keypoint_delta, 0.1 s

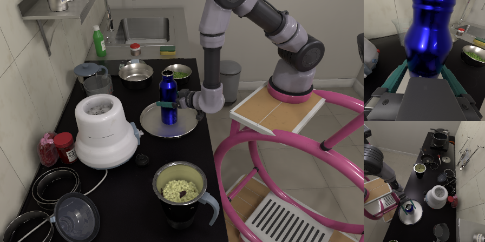R -68 715 981, -73 37 57, 62 0 78, 80. Camera 831, 0 65 76, 100 0 0

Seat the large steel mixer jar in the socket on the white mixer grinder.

R500500500499500500499501500
